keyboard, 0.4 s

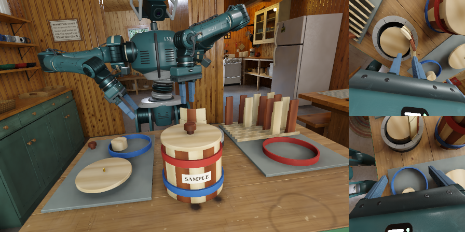R -175 201 699, 54 84 6, 11 0 -99, 110. L 37 168 683, -1 100 0, -82 -1 -58, 28. Base. Camera 372, -2 32 95, 100 8 0

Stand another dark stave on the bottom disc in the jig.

L> d29 w24 e16
